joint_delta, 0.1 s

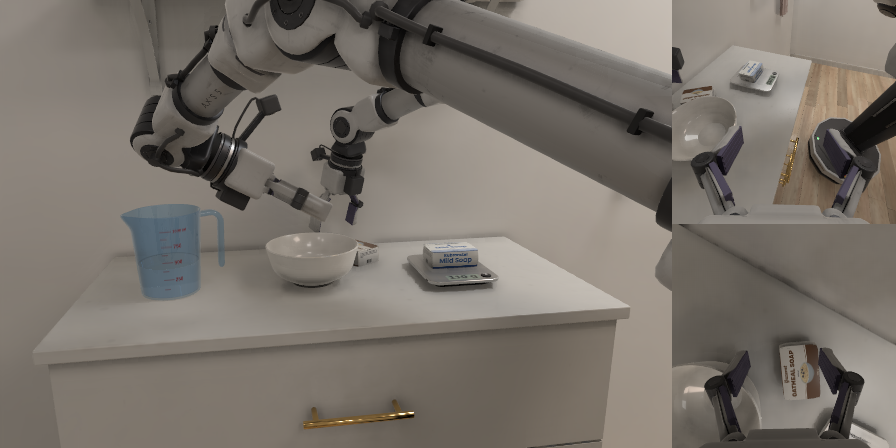R joints 112 6 44 -7 -51 13, 799 -330 74, 30 -9 -95, -26 -97 1, 84. L joints 119 -12 55 60 -94 56, 609 -31 185, -43 -75 -50, -87 49 0, 96. Torso joints 604. Camera 148 538 334, 58 -78 -23, -80 -59 -1

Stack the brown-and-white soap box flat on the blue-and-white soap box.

R456519430529418442496 L499500498500500501500
